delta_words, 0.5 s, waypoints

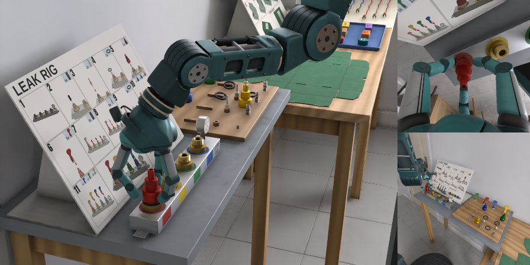R -88 550 915, 0 100 0, 97 0 26, 43, tips 0 -30 152, 26 15 152, -26 15 152. Base. Camera 605, 0 43 90, 100 0 0

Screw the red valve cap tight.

R down 1 away 1 close 9t500504500i496498500m504498500 B501500500
